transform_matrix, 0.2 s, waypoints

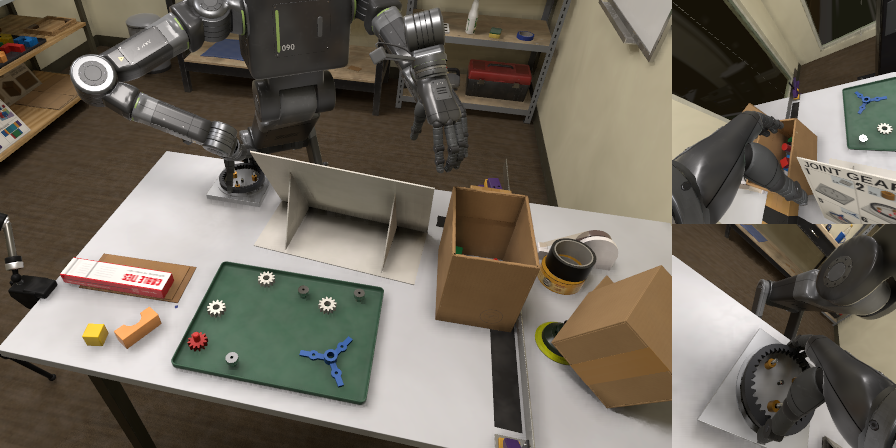R 155 -228 37, -1 1 -100, -83 56 2, 96, tips 16 -25 117, 21 114 119, 4 115 121, -13 112 119, -28 106 101. L 621 83 351, 0 0 -100, -100 0 0, 96, tips 15 12 123, 21 -106 124, 4 -106 125, -13 -107 122, -28 -104 102. Base. Camera 1291 -379 871, -69 28 -67, 36 93 2
right matrix: -0.563 -0.827 -0.012 0.155 -0.827 0.563 0.009 -0.228 -0.001 0.015 -1.000 0.037; gripper: 0.096; thumb: 0.016 -0.025 0.117; index: 0.021 0.114 0.119; middle: 0.004 0.115 0.121; ring: -0.013 0.112 0.119; little: -0.028 0.106 0.101
left matrix: 0.001 -1.000 -0.003 0.621 -1.000 -0.001 -0.001 0.083 0.001 0.003 -1.000 0.351; gripper: 0.096; thumb: 0.015 0.012 0.123; index: 0.021 -0.106 0.124; middle: 0.004 -0.106 0.125; ring: -0.013 -0.107 0.122; little: -0.028 -0.104 0.102
base: 0.000 0.000 0.000

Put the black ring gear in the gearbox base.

right matrix: -0.555 -0.831 -0.021 0.155 -0.831 0.556 -0.017 -0.228 0.025 0.008 -1.000 0.034; thumb: 0.011 -0.009 0.122; index: 0.020 0.100 0.124; middle: 0.005 0.101 0.124; ring: -0.012 0.100 0.122; little: -0.029 0.107 0.101
left matrix: 0.001 -1.000 0.000 0.621 -1.000 -0.001 0.001 0.083 -0.001 0.000 -1.000 0.351
base: 0.000 0.000 -0.001
